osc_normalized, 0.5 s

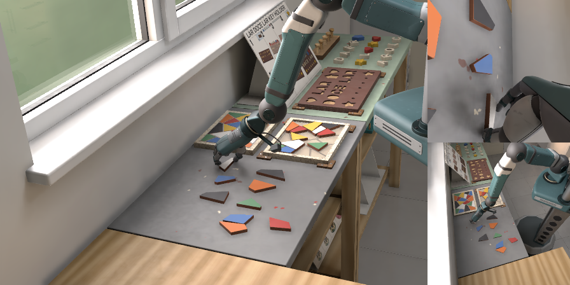R 487 448 16, 55 -6 -83, 9 100 -2, 21, tips 15 22 124, 15 72 126, 7 44 74. Base. Camera -1030 974 866, 85 -28 -44, -34 -94 -8

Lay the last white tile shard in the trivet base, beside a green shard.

[-0.001, 0.018, -0.004, -0.019, -0.228, 0.173, 0.56, 0.000, 0.000, 0.000, 0.000, 0.000, 0.000, 0.000, 0.000, 0.000, 0.000, 0.000, 0.000]
